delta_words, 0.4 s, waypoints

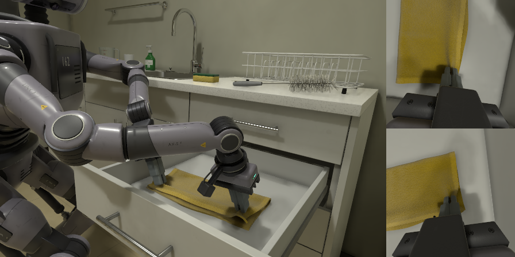R 134 336 553, 30 92 26, 80 -9 -60, 4. L -82 346 685, 33 91 -26, -61 0 -79, 5. Camera 998, 1 26 97, 100 -5 0

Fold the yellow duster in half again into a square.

R right 9 up 32 away 9 tipaway 1 tipleft 1 open 2 L right 13 up 42 away 15 tipaway 0 close 5
